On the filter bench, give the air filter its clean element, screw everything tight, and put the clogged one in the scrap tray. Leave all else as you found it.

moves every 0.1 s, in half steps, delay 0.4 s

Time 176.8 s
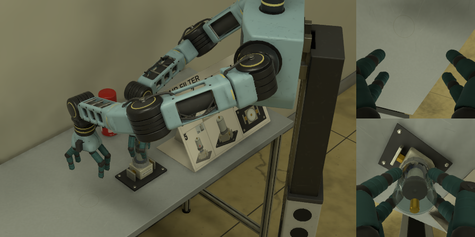C536 R470811629502600502519498598035t520474630i519525631m481525631r481473631e520738687 L435794589502600501594499465081t519549631i519451631m481451631r481549631e486710536

R503498501498368501500t499500500
R501498502500366500500e481474503
R503498501500366500500
R501498502500364500500
R501498502500364500500
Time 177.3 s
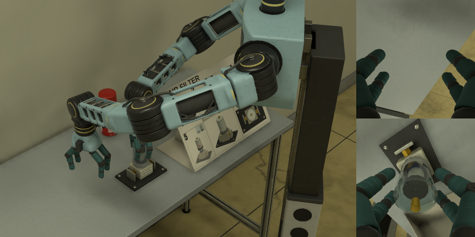C536 R471810629500600502455498589051t519466631i519534631m481533631r481466631e518735688 L435794589502600501594498465081t519549631i519451631m481451631r481549631e486710537

R501498502500364500500e482476497
R503498501500366500500
R503498501499366498500
R503500501501366497500
R501500502500366500500
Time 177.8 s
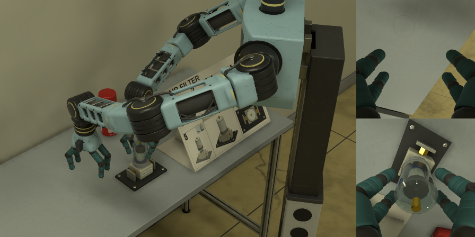C536 R472810630498600501401498513051t518466631i519534631m481534631r481466631e514730689 L435794589502600501594499465081t519549631i519451631m481451631r481549631e486710536

R501500502500388500500e490482495
R501498502500428500500
R503498501
hold
hold
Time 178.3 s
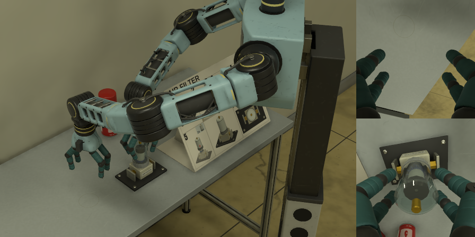C536 R472811632498600499431498428051t518466631i519534631m481534631r481466631e512727689 L435794589502600501594499465081t519549631i519451631m481451631r481549631e486710536

hold
Rt500505500i500495500m500495500r500505500
R502498499
Rt500505500
Rt500505500i500495500m500496500r500505500
R503500501500502500500t500505500i500495500m500496500r500505500
